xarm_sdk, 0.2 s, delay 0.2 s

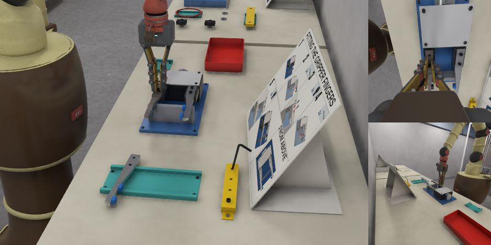R 457 47 92, 0 0 -100, 97 23 0, 8. Base. Camera 984 -1097 691, -32 80 -50, 93 36 -1
arm.set_servo_cartesian([456.7, 46.7, 91.9, -179.8, 0.2, 103.1])
arm.set_gripper_position(51)
base.move(0.0, 0.0, 0.0)

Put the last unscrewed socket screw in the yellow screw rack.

arm.set_servo_cartesian([453.6, 44.1, 92.3, -180.1, 0.0, 137.1])
arm.set_gripper_position(45)
base.move(0.0, 0.1, 0.0)
